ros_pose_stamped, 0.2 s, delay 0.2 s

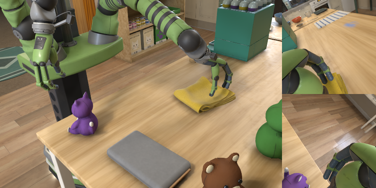R 544 -354 218, -12 23 -97, 43 -87 -26, 43, tips 15 12 146, 23 69 144, 7 70 144. L 836 153 63, 18 1 -98, -14 -99 -4, 66, tips 15 -1 145, 24 -81 144, 6 -82 144. Camera 1297 -665 613, -64 56 -53, 69 72 -6
right_pose: {position: {x: 0.5444, y: -0.3537, z: 0.2180}, orientation: {x: -0.965, y: -0.225, z: 0.031, w: 0.127}}
right_gripper: {position: 0.0429}
right_thumb: {thumb_x: 0.0149, thumb_y: 0.0117, thumb_z: 0.1463}
right_index: {index_x: 0.0230, index_y: 0.0691, index_z: 0.1436}
right_middle: {middle_x: 0.0066, middle_y: 0.0700, middle_z: 0.1438}
left_pose: {position: {x: 0.8358, y: 0.1529, z: 0.0634}, orientation: {x: -0.994, y: 0.072, z: -0.087, w: 0.014}}
left_gripper: {position: 0.0655}
left_thumb: {thumb_x: 0.0149, thumb_y: -0.0006, thumb_z: 0.1452}
left_index: {index_x: 0.0235, index_y: -0.0807, index_z: 0.1438}
left_middle: {middle_x: 0.0060, middle_y: -0.0815, middle_z: 0.1437}

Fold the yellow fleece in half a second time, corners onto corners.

right_pose: {position: {x: 0.5444, y: -0.3536, z: 0.2180}, orientation: {x: -0.965, y: -0.225, z: 0.031, w: 0.127}}
right_gripper: {position: 0.0432}
right_thumb: {thumb_x: 0.0150, thumb_y: 0.0116, thumb_z: 0.1463}
right_index: {index_x: 0.0232, index_y: 0.0697, index_z: 0.1444}
right_middle: {middle_x: 0.0065, middle_y: 0.0704, middle_z: 0.1436}
left_pose: {position: {x: 0.8118, y: 0.1861, z: 0.0648}, orientation: {x: -0.981, y: 0.186, z: -0.002, w: -0.050}}
left_gripper: {position: 0.0657}
left_thumb: {thumb_x: 0.0150, thumb_y: -0.0005, thumb_z: 0.1452}
left_index: {index_x: 0.0235, index_y: -0.0810, index_z: 0.1438}
left_middle: {middle_x: 0.0059, middle_y: -0.0819, middle_z: 0.1437}
